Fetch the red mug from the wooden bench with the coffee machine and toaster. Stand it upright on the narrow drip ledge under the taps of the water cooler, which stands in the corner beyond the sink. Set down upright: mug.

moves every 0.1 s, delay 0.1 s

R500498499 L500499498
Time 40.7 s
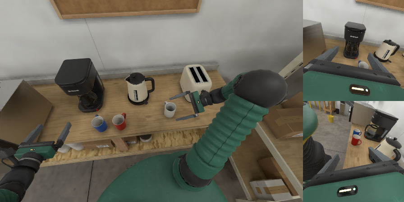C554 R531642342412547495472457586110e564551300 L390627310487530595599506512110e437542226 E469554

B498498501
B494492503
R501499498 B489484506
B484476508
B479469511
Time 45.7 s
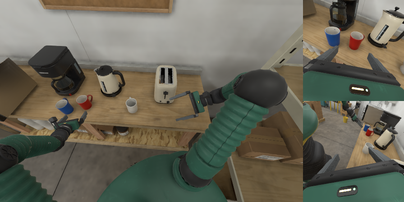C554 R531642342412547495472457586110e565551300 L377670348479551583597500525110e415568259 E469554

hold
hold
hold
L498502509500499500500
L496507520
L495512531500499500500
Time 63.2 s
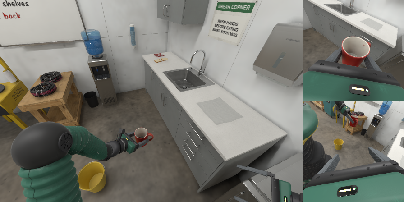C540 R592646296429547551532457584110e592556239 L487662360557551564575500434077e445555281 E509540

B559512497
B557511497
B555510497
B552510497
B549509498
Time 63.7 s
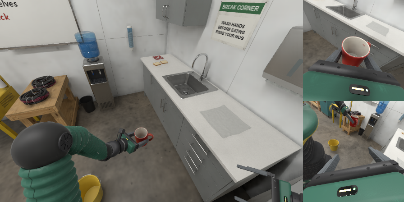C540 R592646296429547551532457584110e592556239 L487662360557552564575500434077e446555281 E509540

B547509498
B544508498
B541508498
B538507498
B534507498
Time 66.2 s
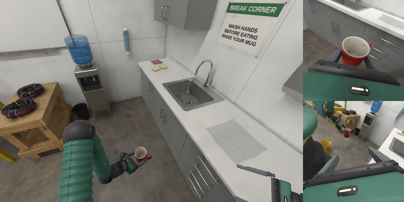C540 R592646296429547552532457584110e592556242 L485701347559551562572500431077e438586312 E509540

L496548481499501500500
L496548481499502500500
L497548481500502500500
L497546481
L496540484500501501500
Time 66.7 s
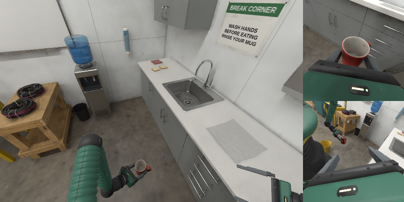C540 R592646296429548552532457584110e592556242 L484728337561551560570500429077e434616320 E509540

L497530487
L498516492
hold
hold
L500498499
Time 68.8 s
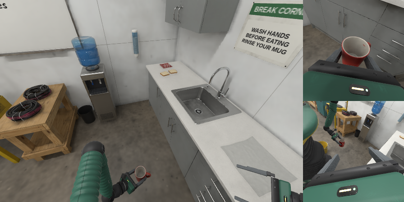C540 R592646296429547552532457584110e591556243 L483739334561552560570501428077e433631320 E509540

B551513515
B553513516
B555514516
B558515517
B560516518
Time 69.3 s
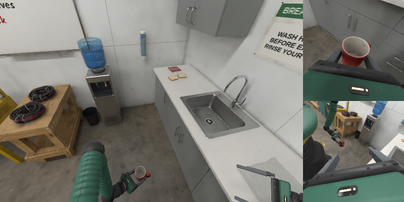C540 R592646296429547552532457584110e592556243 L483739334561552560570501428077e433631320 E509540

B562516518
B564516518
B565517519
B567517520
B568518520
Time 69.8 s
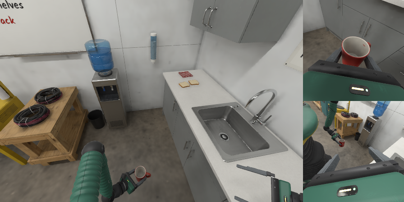C540 R592646296429547551532457584110e591556242 L483739334561552560570501428077e433631320 E509540

B569518520
L499498499500500499500 B570518521
B571519521
B572519521
B572519521
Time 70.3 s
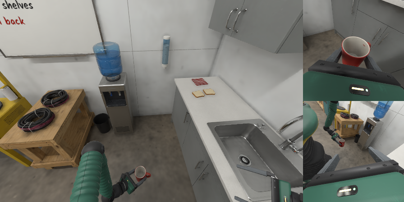C540 R592646296429547551532457584110e591555243 L483739333561551560570500428077e432631320 E509540

B572519521
B572519521
B572518521
B572518521
B571519521
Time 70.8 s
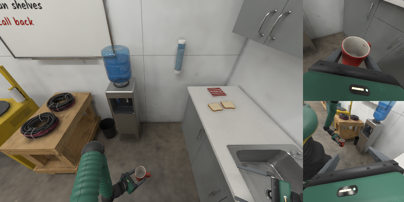C540 R592646296429547551532457584110e592556242 L483739333561551560570500428077e433631319 E509540

B570519521
B570518520
B569518520
B567518520
B566517519
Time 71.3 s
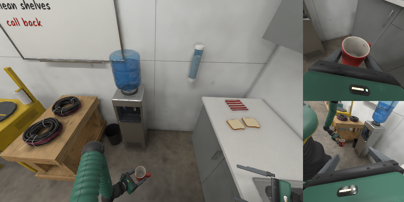C540 R592646296429547551532457584110e591555247 L483739333561551560570500428077e432631322 E509540

B565516519
B563516519
B561516518
B559515517
B557515516
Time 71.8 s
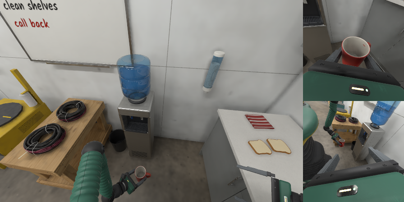C540 R592646296429547551532457584110e591556242 L483739333561551560570500428077e433631319 E509540

B555514516
B552513516
B549513515
B547512513
B544511512
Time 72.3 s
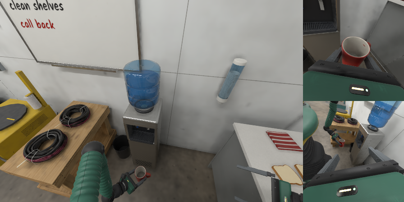C540 R592646296429547551532457584110e592555242 L483739333561551560570500428077e433631319 E509540

B541510512
B538510511
B535509510
B531508510
B528507509
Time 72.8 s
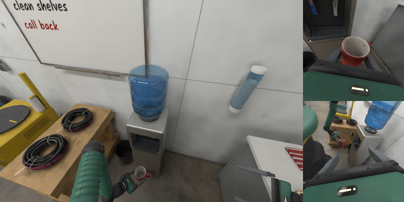C540 R592646296429547551532457584110e592556242 L483739333561551560570500428077e433631319 E509540

B525506507
B522505506
B518504505
B514504504
B511503503
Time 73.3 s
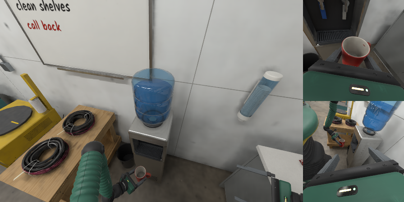C540 R592646296429548551532457584110e592555242 L483739333561551560570500428077e433631319 E509540

B507502502
B503501501
hold
hold
hold
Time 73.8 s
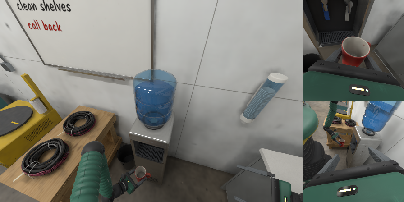C540 R592646296429548551532457584110e592556242 L483739333562551560570500428077e433631319 E509540

hold
hold
hold
hold
L502499509
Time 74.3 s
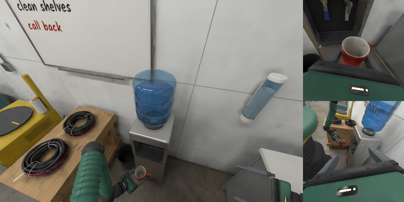C540 R592646296429547551532457584110e592556242 L483739333561551560570500428077e433631319 E509540

L506501520
L509503530500499500500
L510504536
L510504539
L510504539501499500500
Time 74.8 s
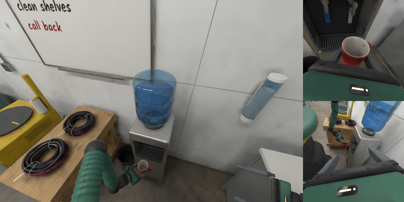C540 R592646296429547552532457584110e592556242 L488742350561551560570500429077e437630320 E509540

L511503539
L511503539500499500500
L511502539e515503502
L511501538
L510501535
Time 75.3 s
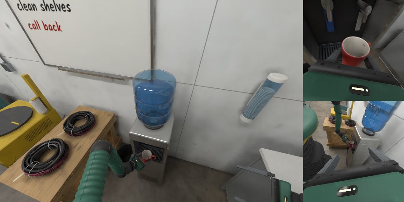C540 R592646296429547552532457584110e592555242 L494745369561551561571500429077e442632321 E509540

L508500531
L506499524
L504500516
L502501510
L501502506
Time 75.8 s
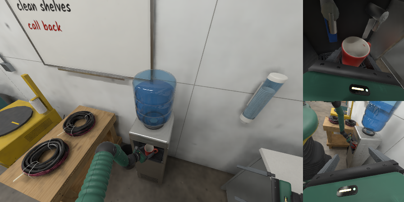C540 R592646296429547552532457584110e592555242 L498746383561551561571500430077e446635321 E509540

L500504502
L500504500
L499501500
L499500499
hold
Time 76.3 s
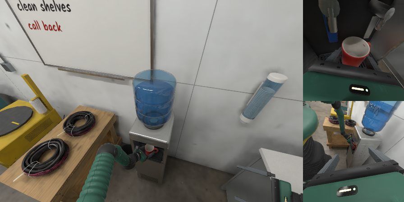C540 R592646296429547552532457584110e592555242 L498748384560551561571500430077e447638321 E509540

hold
L499501499500500500525
hold
hold
L499498499
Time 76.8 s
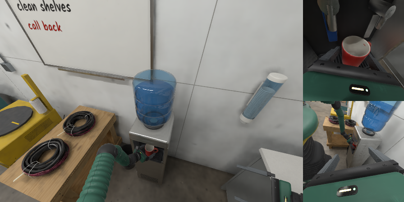C540 R592646296429547552532457584110e592556242 L498749384560551561571501430102e447639321 E509540

L495497495
L489495489
L482492482
L476489476
L470487471500500500508
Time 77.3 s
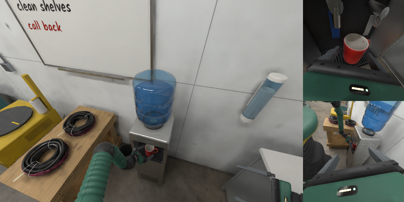C540 R592646296429547552532457584110e592556242 L493747379560552561571501430102e444636321 E509540

L466483467e479480499
L464481465e479480498
L464481464
L468482467
L473484473
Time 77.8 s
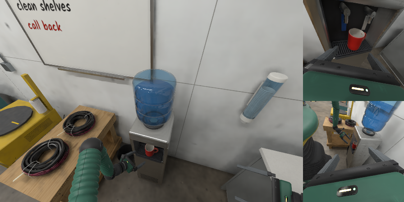C540 R592646296429547551532457584110e591555242 L474737360559552562572501430110e431623319 E509540

L481489482
L491495491
hold
L500499500500500499500
L500498500
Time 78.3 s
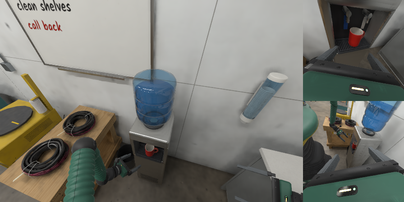C540 R592646296429547552532457584110e592555242 L469734355560552561571501430110e427621318 E509540

hold
hold
hold
hold
hold
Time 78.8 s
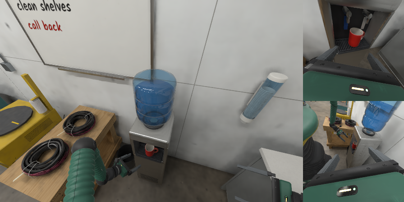C540 R592646296429547552532457584110e592555242 L469734355560551561571500430110e427621318 E509540

hold
hold
hold
hold
hold
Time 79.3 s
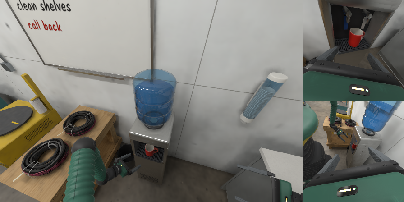C540 R592646296429547552532457584110e592555242 L469734355560551561571500430110e427621318 E509540

done
